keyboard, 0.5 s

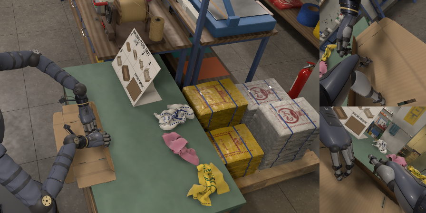R -169 1393 1044, 15 96 24, 79 -26 55, 0, tips 65 96 80, 23 79 104, 4 84 111, -13 78 106, -32 69 91. L -255 1416 1161, 2 100 -2, -43 3 90, 96, tips 14 14 122, 21 -106 124, 3 -110 124, -13 -107 122, -28 -104 102. Base. Camera 2270, 8 72 69, 99 -11 0

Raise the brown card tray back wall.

R> d29 r48 w4 e1 l2 index -1 3 1 L> x5 thumb 1 -1 0 middle 0 2 1
